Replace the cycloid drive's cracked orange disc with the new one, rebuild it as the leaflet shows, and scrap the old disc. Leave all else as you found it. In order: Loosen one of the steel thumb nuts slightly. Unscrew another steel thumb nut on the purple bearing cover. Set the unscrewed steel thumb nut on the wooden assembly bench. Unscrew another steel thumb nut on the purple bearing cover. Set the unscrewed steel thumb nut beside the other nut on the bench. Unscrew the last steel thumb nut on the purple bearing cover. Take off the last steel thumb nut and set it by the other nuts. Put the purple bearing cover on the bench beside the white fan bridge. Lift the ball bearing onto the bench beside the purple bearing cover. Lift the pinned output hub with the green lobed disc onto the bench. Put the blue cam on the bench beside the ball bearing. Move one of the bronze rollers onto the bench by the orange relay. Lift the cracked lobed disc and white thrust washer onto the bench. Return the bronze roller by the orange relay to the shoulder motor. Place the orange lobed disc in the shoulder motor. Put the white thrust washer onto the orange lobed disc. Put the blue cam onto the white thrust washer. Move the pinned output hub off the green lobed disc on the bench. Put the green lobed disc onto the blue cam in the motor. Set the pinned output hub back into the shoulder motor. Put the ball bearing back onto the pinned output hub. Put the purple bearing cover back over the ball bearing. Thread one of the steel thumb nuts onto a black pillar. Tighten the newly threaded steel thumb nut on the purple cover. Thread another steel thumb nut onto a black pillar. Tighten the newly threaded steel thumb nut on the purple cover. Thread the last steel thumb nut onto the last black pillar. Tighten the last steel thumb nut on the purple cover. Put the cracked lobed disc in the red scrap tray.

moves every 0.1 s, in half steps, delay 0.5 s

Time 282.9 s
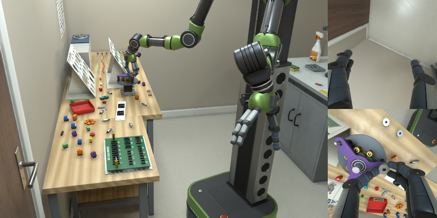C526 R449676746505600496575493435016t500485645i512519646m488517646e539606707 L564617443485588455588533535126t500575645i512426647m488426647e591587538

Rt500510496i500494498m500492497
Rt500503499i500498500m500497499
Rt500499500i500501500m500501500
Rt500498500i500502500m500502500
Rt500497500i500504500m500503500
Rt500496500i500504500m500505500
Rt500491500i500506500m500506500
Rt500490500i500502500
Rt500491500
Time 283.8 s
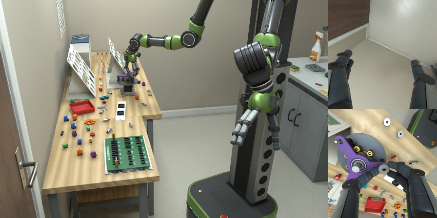C526 R449676746505600495577493436018t500483645i512520646m488517646e539606707 L564618443485588455588533535126t500575645i512426647m488426647e591587538

hold
Rt500497500
hold
Rt500499500
Rt500501500
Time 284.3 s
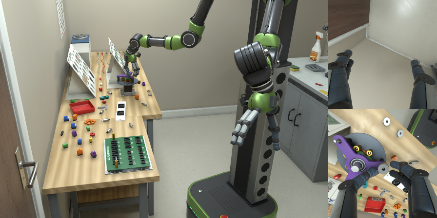C526 R449676746505600495577493436033t500475645i512526646m488524646e539606707 L564618443485588455588533535126t500575645i512426647m488426647e591587538

Rt500502500
hold
R501500502500502500500t500502500
R502500503500508500500t500502500
R504502502500516500500
R504502502500532500500t500502500
R504502502500546500500t500502501
R502502503499562498500t500501501
R502502503499574498500
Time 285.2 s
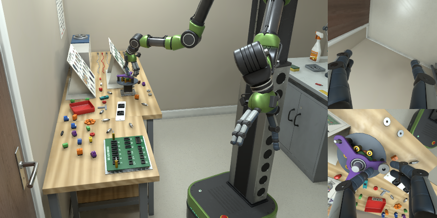C526 R448676746505600495576493435036t500472645i512525646m488525646e539606707 L564618443485588455588533535126t500575645i512426647m488426647e591587538

R505502504499586498500
R506502505500592500500
R508502504500594500500t500498500
R507502503499596498500
R506502501499596498500
